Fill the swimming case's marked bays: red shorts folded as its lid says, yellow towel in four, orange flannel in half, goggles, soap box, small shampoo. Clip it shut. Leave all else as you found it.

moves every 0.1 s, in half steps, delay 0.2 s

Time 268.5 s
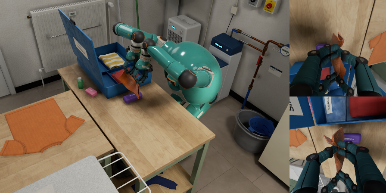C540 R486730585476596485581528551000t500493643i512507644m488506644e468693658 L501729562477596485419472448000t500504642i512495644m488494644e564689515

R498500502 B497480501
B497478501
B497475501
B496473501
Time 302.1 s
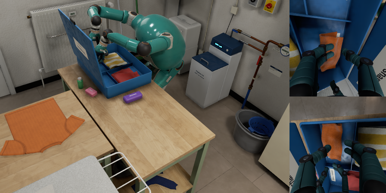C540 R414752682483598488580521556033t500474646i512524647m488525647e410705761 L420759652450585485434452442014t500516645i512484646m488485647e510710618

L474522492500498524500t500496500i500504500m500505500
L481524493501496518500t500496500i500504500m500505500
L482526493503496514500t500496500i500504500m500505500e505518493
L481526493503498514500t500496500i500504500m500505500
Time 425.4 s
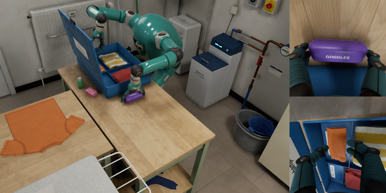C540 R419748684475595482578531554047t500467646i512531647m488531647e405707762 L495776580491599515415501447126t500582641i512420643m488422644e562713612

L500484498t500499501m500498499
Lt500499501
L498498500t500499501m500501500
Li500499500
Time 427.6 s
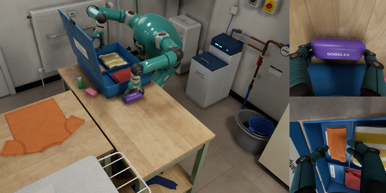C540 R419748684475595482578531554047t500467646i512531647m488531647e405707762 L495772579491599515415500447126t500574645i512431646m488431646e562712612

L502446498
L498446498500496500500
L494448503502494500500
L488452510502484500500e492482503
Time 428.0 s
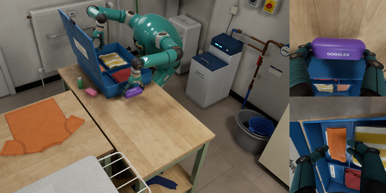C540 R419748684475595482578531554047t500467646i512531647m488531647e405707762 L494760579491599514417500445126t500574645i512431646m488430646e561710613

L483458517500472500500
L480460522500466500500
L480462524500466500500
L478462524500468500500
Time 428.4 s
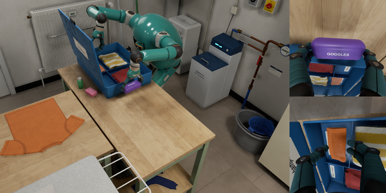C540 R419748684475595482578531554047t500467646i512531647m488531647e405707762 L491751582488598513428500431126t500574645i512431646m488430646e560707613

L478464524500466500500
L474476527500466500500
L470490528500466500500
L468498526500468500500
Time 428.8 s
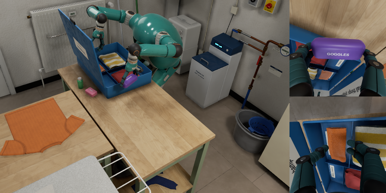C540 R419748684475595482578531554047t500467646i512531647m488531647e405707762 L485744588485598509450500413126t500574645i512431646m488430646e560705614

L470500526500468500500
L470500526502468500500
L468498526502466500500
L466498524500466500500
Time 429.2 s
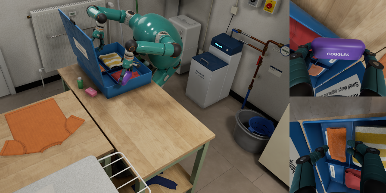C540 R419748684475595482578531554047t500467646i512531647m488531647e405707762 L479744593484598506470500405126t500574645i512431646m488430646e557705614

L467500522500468500500
L469500522500468500500
L470498524500466500500
L470498526500466500500
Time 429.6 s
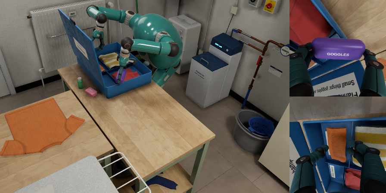C540 R419748684475595482578531554047t500467646i512531647m488531647e405707762 L472744598483599502494501400126t500574645i512431646m488430646e553704613

L470500526500468500500e476488502
L470502528500468500500e478486504
L470504526500468500500
L465514519500468500500
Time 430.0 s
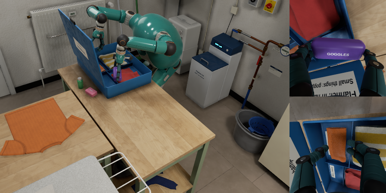C540 R419748684475595482578531554047t500467646i512531647m488531647e405707762 L466744603483599497519500402126t500574645i512431646m488430646e548702614

L459522509500470500500
L456526506500472500500
L456524506500472500500
L456524504500472500500
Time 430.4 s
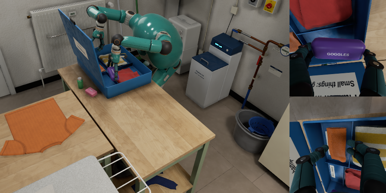C540 R419748684475595482578531554047t500467646i512531647m488531647e405707762 L457748606485599494541500409126t500574645i512431646m488430646e540701614

L458526502500474502500
L471528499498484502500
L487528496
L493526495
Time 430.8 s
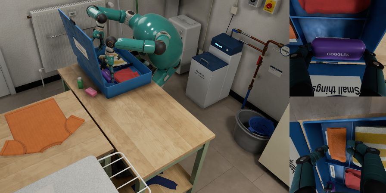C540 R419748684475595482578531554047t500467646i512531647m488531647e405707762 L449753606486599491556500417126t500574645i512431646m488430646e532703615

L493526495500500500500
L493526495
L493524493
L495514495
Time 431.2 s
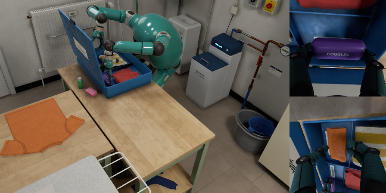C540 R419748684475595482578531554047t500467646i512531647m488531647e405707762 L448759605486599490556500417126t500574645i512431646m488430646e531705614

hold
hold
L500500502
L500502500
L498510498
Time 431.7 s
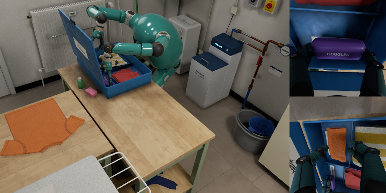C540 R419748684475595482578531554047t500467646i512531647m488531647e405707762 L447761605486598490556500417126t500574645i512431646m488430646e530706614

L495518497
L493524495
L493526493
L495528493
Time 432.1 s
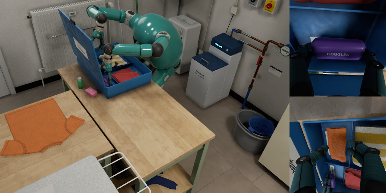C540 R419748684475595482578531554047t500467646i512531647m488531647e405707762 L446765604486598490556500417126t500574645i512431646m488430646e529707614

L495526495
L498516498
hold
hold
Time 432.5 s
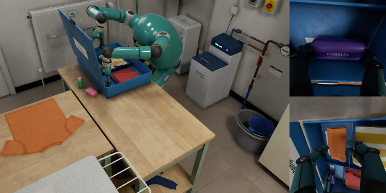C540 R419748684475595482578531554047t500467646i512531647m488531647e405707762 L445770603486599490556500417126t500574645i512431646m488430646e528709613

hold
L500500500t500476507i500522504m500521504
L500504500
L500508500
L500508500
L500508500
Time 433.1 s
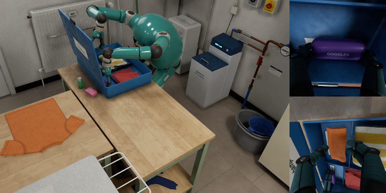C540 R419748684475595482578531554047t500467646i512531647m488531647e405707762 L445771603486598490556500417126t500575645i512431646m488431646e528709613

L500510502e500494502
L500500500e500500500
hold
hold
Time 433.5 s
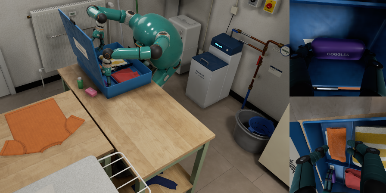C540 R419748684475595482578531554047t500467646i512531647m488531647e405707762 L445771603486598489556499417126t500575645i512431646m488431646e528709613

hold
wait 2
L502500502t500482505i500517503m500515503
Lt500494502i500506501m500505501
Lt500501500i500499500m500499500
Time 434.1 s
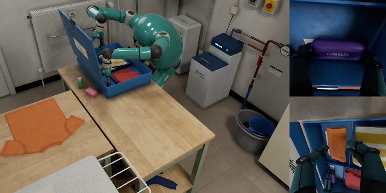C540 R419748684475595482578531554047t500467646i512531647m488531647e405707762 L445771603486598490556500417126t500575645i512431646m488431646e528710613

Lt500502499i500498500m500498500
Lt500502499i500497501m500497501
Lt500503498i500496500m500496500
Lt500507496i500492497m500493497
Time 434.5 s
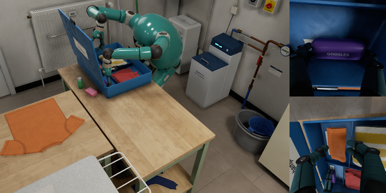C540 R419748684475595482578531554047t500467646i512531647m488531647e405707762 L445771603486598490556500417126t500578644i512427646m488427646e528710613

L500496500t500504497i500494497
L502484500t500501500i500496498m500496498
L504470501t500498501
L504462501
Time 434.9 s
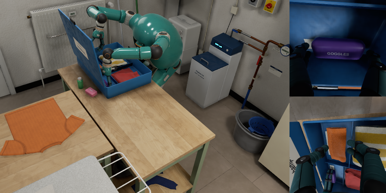C540 R419748684475595482578531554047t500467646i512531647m488531647e405707762 L445770603486598490556500417126t500583641i512421643m488421643e528709613

L504462501
L502462502
L505462505t500498501i500501500m500501500
L511460506502504498500t500495503i500503502m500504502
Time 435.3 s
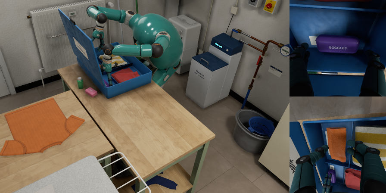C540 R419748684475595482578531554047t500467646i512531647m488531647e405707762 L446761604485598490556500417126t500581642i512420643m488420643e529706614

L516456507502508498500t500499501i500499500m500500501
L516454507502510498500t500495502i500503501m500504501
L516452507502510498500t500501499i500501500m500501500
L516452507504510497500t500497501i500504502m500504501
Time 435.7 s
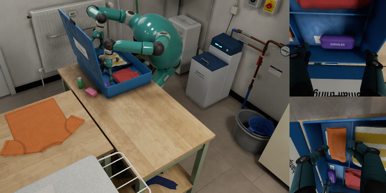C540 R419748684475595482578531554047t500467646i512531647m488531647e405707762 L449752605486599492552500415126t500577644i512422644m488422644e531704614

L513460506502508498500t500502500i500500501m500499501
L509476504m500499500
L502494502500502498500m500499500
hold
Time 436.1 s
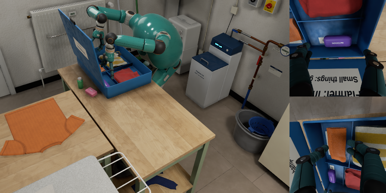C540 R419748684475595482578531554047t500467646i512531647m488531647e405707762 L452744607487599494548500412126t500578644i512423645m488423645e533701615

hold
L527500503502512498500t500498501i500502501m500502501
L554498508501526496500t500497501i500503501m500503501
L567494510501532494500t500494502i500505502m500503501
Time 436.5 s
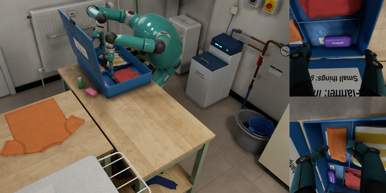C540 R419748684475595482578531554047t500467646i512531647m488531647e405707762 L453744607488599494544500410126t500578644i512423646m488423645e534701615

L565494509501534494500t500497501i500503501m500503501e548496497
L561496509501534494500t500496501i500504501
L563498509501532492500t500491503i500508502m500507503
L563496509503532491500t500499500i500501500m500503501
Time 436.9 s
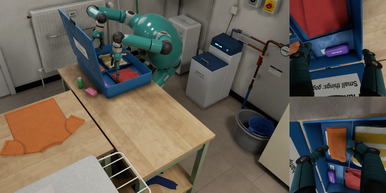C540 R419748684475595482578531554047t500467646i512531647m488531647e405707762 L469743609492600497518499402126t500572646i512429647m488427647e546701614

L563494509503532493500t500494502i500504502m500507502
L560494507501532494500t500503499i500498499m500499499
L560498507501532492500t500495501i500504501m500503501
L563498509501532494500t500502497i500499498m500499498
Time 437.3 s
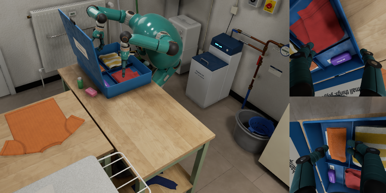C540 R419748684475595482578531554047t500467646i512531647m488531647e405707762 L481742611496600499497499400118t500568648i512432648m488432648e556703614

L565496509501534494500t500501499i500499499m500500499
L562498505501534496500t500493501i500505501m500506501
L557502502502532498500t500499500i500499500m500499500
L557506500500532498500t500494501i500504501m500504501
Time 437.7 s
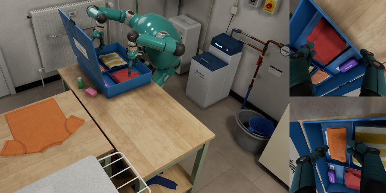C540 R419748684475595482578531554047t500467646i512531647m488531647e405707762 L495742613499600500472500404116t500567647i512433648m488433647e566705616

L557508500500532500500t500502498i500499498m500500498
L557506500500534500500t500500499i500499500m500500499
L557504500500534500500t500492501i500505501m500505501
L559504501500532500500t500501500i500500499m500501500
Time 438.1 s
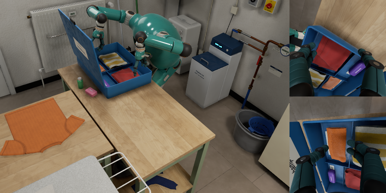C540 R419748684475595482578531554047t500467646i512531647m488531647e405707762 L507743613500600500449500414112t500564646i512434647m488436647e578707619

L562504503502532500500t500497500i500504500m500504500
L562504503502534498500t500505498i500498498m500499498e549522524
L559506501500534498500t500499500i500500499m500500499e547526524
L559506499500532500500t500494501i500504501m500504501e546522528
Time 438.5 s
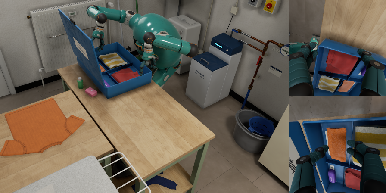C540 R419748684475595482578531554047t500467646i512531647m488531647e405707762 L520744613500600501430501429106t500561647i512437647m488439647e589711624

L561508499500532500500t500501499i500499500m500500501e549514536
L557508502500534500500t500503499i500501500m500499500e548502542
L552506505500532500500e542494543
L531504504500520500500e525494528
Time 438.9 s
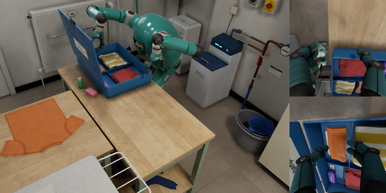C540 R419748684475595482578531554047t500467646i512531647m488531647e405707762 L533746613500600501414500448106t500562646i512438647m488439647e600714632

hold
hold
hold
hold
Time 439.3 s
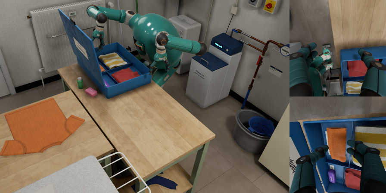C540 R419748684475595482578531554047t500467646i512531647m488531647e405707762 L537746614500600501410500456108t500563646i512439647m488438647e604713636

Lt500502500i500498500m500498500
Lt500506500i500494500m500494500
Lt500508501i500490500m500491500
Lt500507501i500491500m500492500
Lt500505500i500494500m500494500
Lt500504499
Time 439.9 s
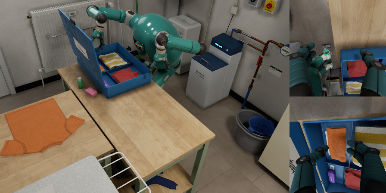C540 R419748684475595482578531554047t500467646i512531647m488531647e405707762 L537746614500600501410500456126t500572646i512428647m488429647e603713636

Li500499500
hold
hold
B500501499
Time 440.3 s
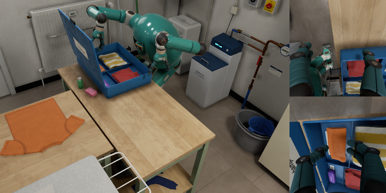C540 R419748684475595482578531554047t500467646i512531647m488531647e405707762 L537746614500600501410500456126t500575646i512426647m488426647e603713636

B499504496
B498507493
L502500498 B497509490
B496512488
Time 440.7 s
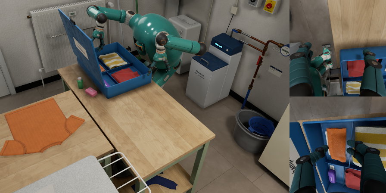C540 R419748684475595482579531553047t500467646i512531647m488531647e406707763 L536746613500600501410500457126t500576645i512426647m488426647e603713634

B496514485
B496517482
B495519480
B494522477
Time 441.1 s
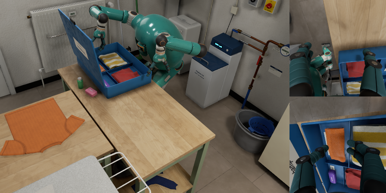C540 R421748686474595483581531550047t500467646i512531647m488531647e411707764 L535746609500600501408500461126t500576645i512426647m488426647e603713627

B493524475
B493526472
B492528471
B492530469
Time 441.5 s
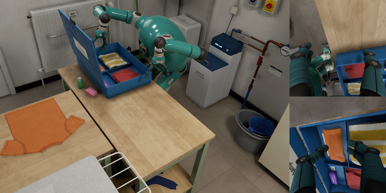C540 R425748687472595486585531543047t500467646i512531647m488531647e421707766 L532746601500600501405500469126t500576645i512426647m488426647e601713615

B492532466
B491533464
B491535463
B490536462
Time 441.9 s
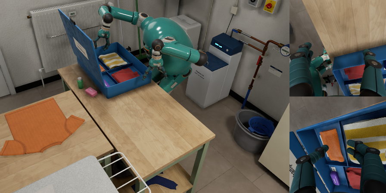C540 R429748689471595488588531535047t500467646i512531647m488531647e433707768 L528746594500600501403500477126t500576645i512426647m488426647e598713600

B490538461
B490539460
B490539459
B490540457
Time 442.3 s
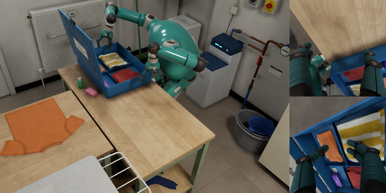C540 R435748690470595492592531525047t500467646i512531647m488531647e448707769 L522746584500600501401500489126t500576645i512426647m488426647e592713582

B490540457
B489541457
B489541457
B490541458
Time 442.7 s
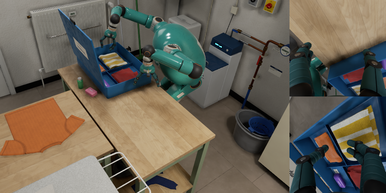C540 R441748692469595496594531513047t500467646i512531647m488531647e464707768 L514746575500600501400500502126t500576645i512426647m488426647e583713564

B490541457
B490540458
B489540458
B490539459
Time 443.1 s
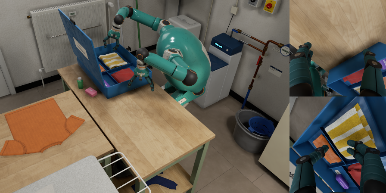C540 R448748692469595500595531499047t500467646i512531647m488531647e480707764 L503746566500600501401500516126t500576645i512426647m488426647e572713547

B490538460
B490537461
B491536463
B491534464
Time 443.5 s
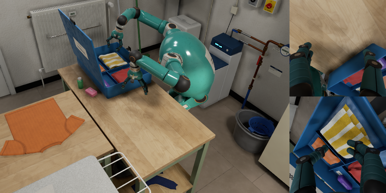C540 R454748691469595503594531489047t500467646i512531647m488531647e495707759 L495746560500600501404500526126t500576645i512426647m488426647e560713533

B491532466
B492531467
B492529470
B493527472
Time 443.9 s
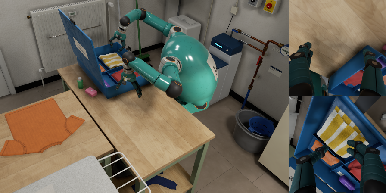C540 R459748690470595506593531479047t500467646i512531647m488531647e506707753 L486746556500600501407500536126t500576645i512426647m488426647e548713521

B493525473
B494523476
B494521478
B495518481
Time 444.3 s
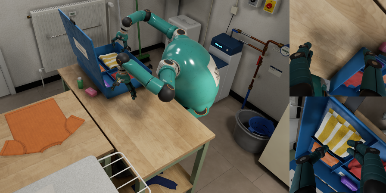C540 R462748689470595509591531472047t500467646i512531647m488531647e515707748 L479746552500600501410500544126t500576645i512426647m488426647e538713513

B495515483
B496513486
B497511489
B498508492
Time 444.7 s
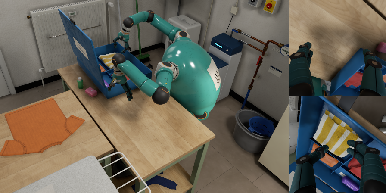C540 R465748688471595510589531467047t500467646i512531647m488531647e521707744 L475746551500600501412500548126t500576645i512426647m488426647e531713509

B499505495
hold
hold
L472508503509502494500t500498500i500502500m500502500e487488504
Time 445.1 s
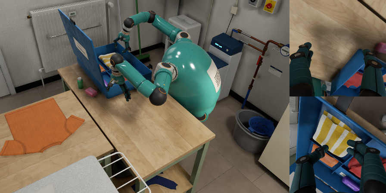C540 R466748687471595511589531466047t500467646i512531647m488531647e522707743 L473746550500600501413500550126t500576645i512426647m488426647e529713507

L446516504520506488500t500496502i500503501m500503501e467482510
L432520506524506486500t500489504i500508503m500508503
L432520508524506486500t500496499i500504499m500504499
L432520508524506486500t500499498m500502499
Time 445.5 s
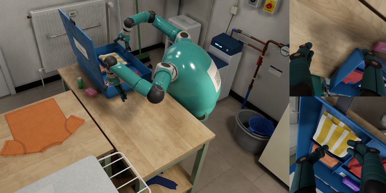C540 R465748687471595511589531466047t500467646i512531647m488531647e522707743 L462749552509599514415501553120t500568648i512431649m488431648e522711509

L432518508522506486500t500500498i500503498m500500498
L438518519520504488500t500498499m500503499
L448518530517502491500t500497500i500504500
L454520537515502491500t500496500i500504500m500504500
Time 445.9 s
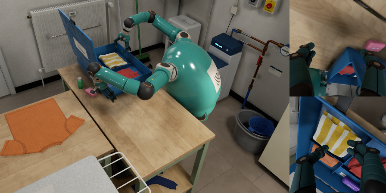C540 R465748687471595511589531466047t500467646i512531647m488531647e522707743 L450752555520594528417501556116t500567646i512435647m488434647e509709514

L455522541516502489500i500504500m500505500
L455524541516502489500t500497500i500503500
L454524539516502489500t500497500i500503500m500504500
L456524538517502491500
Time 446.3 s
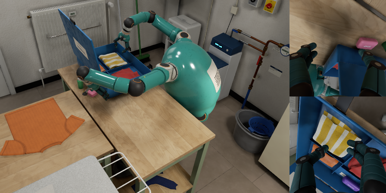C540 R465748687471595511589531466047t500467646i512531647m488531647e522707743 L439758564529587540418501558106t500563646i512440647m488440647e496710521

L462524535515502491500t500497500i500502500
L477514520509500494500t500497501i500504501m500504501
L491504508t500499500i500501500m500501500
Lt500496500i500504500m500504500
